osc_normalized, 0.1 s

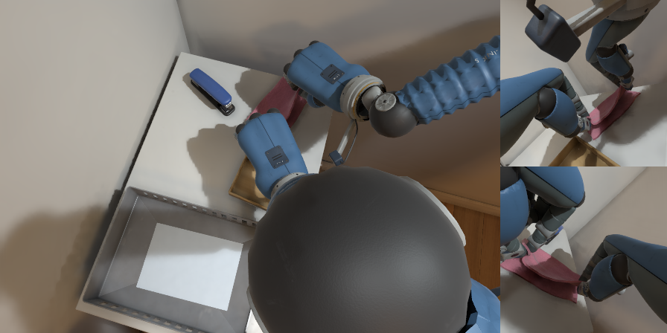R 808 80 52, 35 -16 -92, 92 27 30, 0, tips 26 64 198, 30 89 200, 12 72 101, -18 69 90. L 745 233 53, 49 -5 -87, -87 2 -49, 0, tips 26 -58 199, 31 -83 200, 11 -72 101, -19 -69 90. Camera 469 417 817, 27 -15 -95, -49 -87 0

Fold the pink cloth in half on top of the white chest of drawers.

[0.002, -0.001, -0.021, 0.000, 0.000, 0.000, 1.00, -0.004, -0.020, 0.004, -0.005, 0.022, 0.009, 0.000, 0.000, 0.000, 0.000, 0.000, 0.000, 0.002, 0.001, -0.019, -0.001, -0.005, 0.002, 1.00, 0.000, 0.000, 0.000, 0.000, 0.000, 0.000, 0.000, 0.000, 0.000, 0.000, 0.000, 0.000]
